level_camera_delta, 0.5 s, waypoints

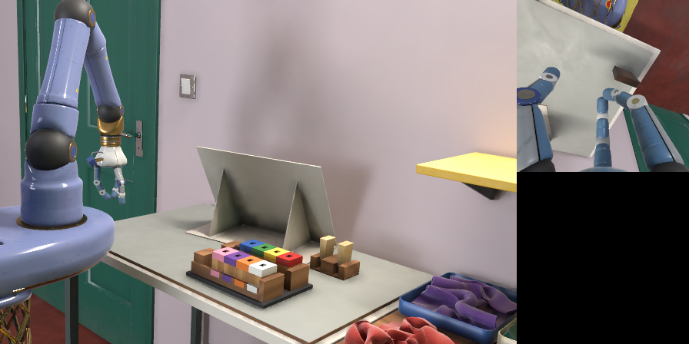R -411 447 1718, 1 100 0, -61 1 79, 45, tips 0 -75 146, 7 4 147, -7 4 146. Base. Camera 574, 1 20 98, 100 -6 0

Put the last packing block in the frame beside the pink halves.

R434522536500484501498t500501500i500500499m501500500 B500500500
